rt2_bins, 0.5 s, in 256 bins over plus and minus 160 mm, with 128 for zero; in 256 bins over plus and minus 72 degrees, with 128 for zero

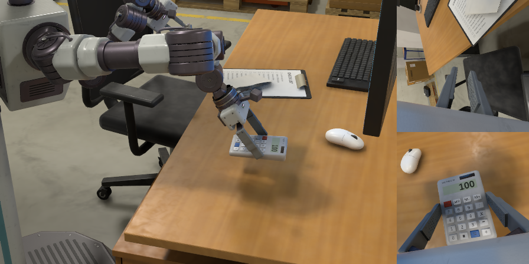R 515 -431 79, 46 -39 -80, -64 -76 0, 99. L 644 222 148, 74 -2 -67, -67 1 -74, 24. Camera -318 -1574 913, 43 76 -50, 87 -49 0

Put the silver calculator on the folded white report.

0 168 200 133 128 128 145 39 128 128 128 128 128 128 196
